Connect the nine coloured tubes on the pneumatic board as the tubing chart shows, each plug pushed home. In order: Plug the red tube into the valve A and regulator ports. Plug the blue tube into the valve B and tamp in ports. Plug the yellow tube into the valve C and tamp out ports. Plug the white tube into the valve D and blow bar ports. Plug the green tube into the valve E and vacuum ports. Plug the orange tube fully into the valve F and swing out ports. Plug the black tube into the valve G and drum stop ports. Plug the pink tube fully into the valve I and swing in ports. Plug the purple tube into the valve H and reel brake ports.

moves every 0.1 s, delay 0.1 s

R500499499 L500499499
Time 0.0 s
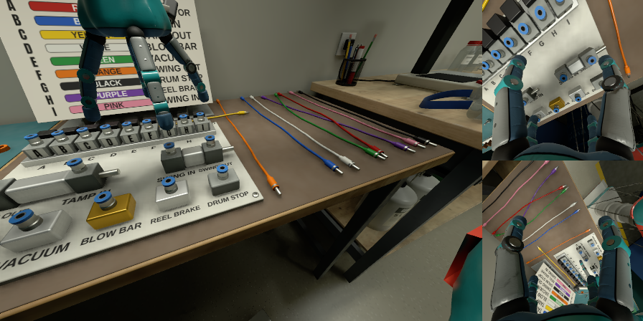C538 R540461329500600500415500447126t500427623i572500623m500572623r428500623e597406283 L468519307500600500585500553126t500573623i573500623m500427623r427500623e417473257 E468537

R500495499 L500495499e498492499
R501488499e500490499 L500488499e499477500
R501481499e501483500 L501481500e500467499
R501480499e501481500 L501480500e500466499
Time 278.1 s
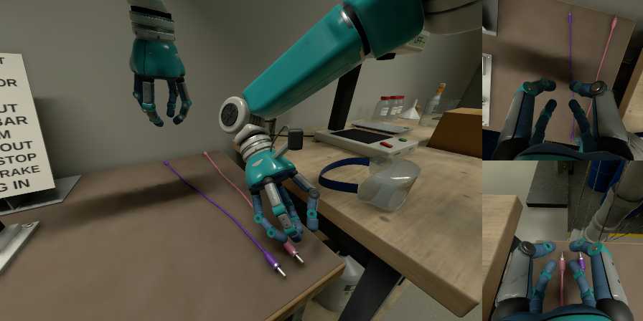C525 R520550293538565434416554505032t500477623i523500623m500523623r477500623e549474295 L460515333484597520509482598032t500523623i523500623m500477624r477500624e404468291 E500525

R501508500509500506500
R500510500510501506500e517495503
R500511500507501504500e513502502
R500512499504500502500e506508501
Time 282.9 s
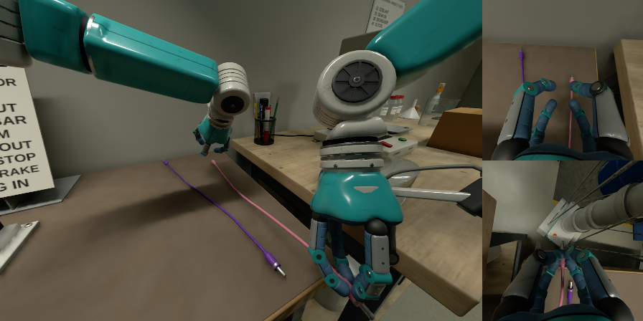C525 R532550274500589455400501503005t500495622i506500623m500513622r486500622e590457293 L476544365463569562536449578032t500523623i523500623m500477624r477500624e439486294 E500525

R503497494501499503500 L501513512505501502500
L499506506502501501500
hold
hold
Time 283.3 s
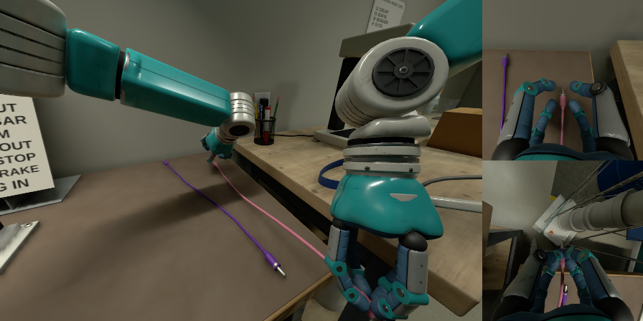C525 R533550272497590456400497502005t500495622i506500623m500513622r486500622e592457292 L477549370462564567539446575032t500523623i523500623m500477624r477500624e444490293 E500525

hold
hold
L500500499
L500506500501501500500
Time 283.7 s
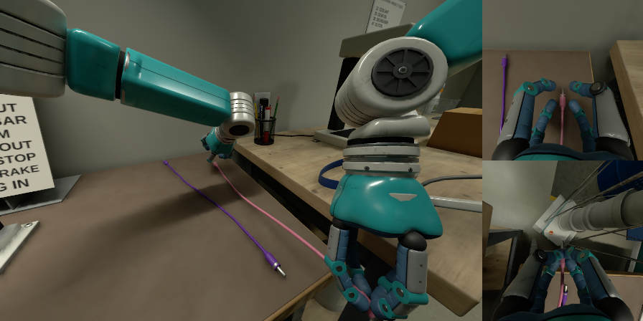C525 R533550272497590456400497502005t500495622i506500623m500513622r486500622e592457292 L477549370462564567539446574032t500523623i523500623m500477624r477500624e444490293 E500525

L499512500
L499515500500501500500
L500515501
L500512500500501500500
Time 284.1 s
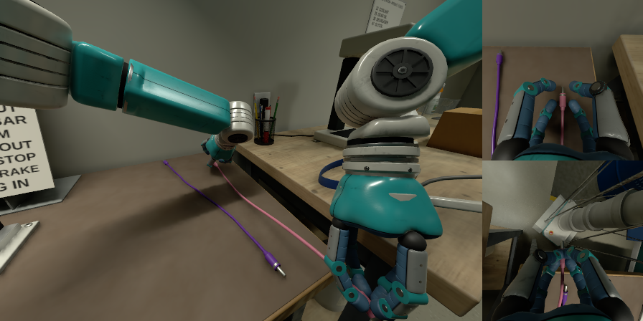C525 R533550272497590456400497502005t500495622i506500623m500513622r486500622e592457292 L477555371463564567540446574032t500523623i523500623m500477624r477500624e445494291 E500525

L500509498
L499505498
Lm500499500r499500500
hold
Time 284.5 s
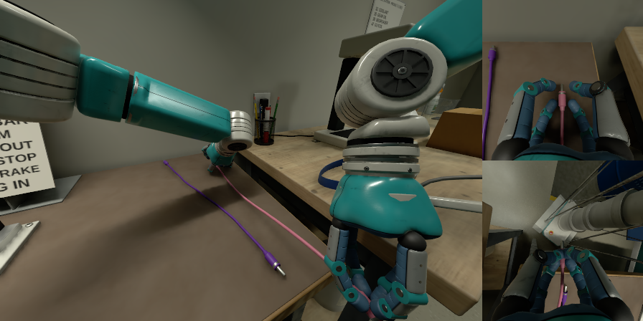C525 R533550272497590456400497502005t500495622i506500623m500513622r486500622e592457293 L477558371464564568541445573030t500523623i523500623m500479623r479500623e446495291 E500525

Lm500497501
Lm500496501r497500501
Lr496500501
Lt500496500i495500500m500502501r502500501
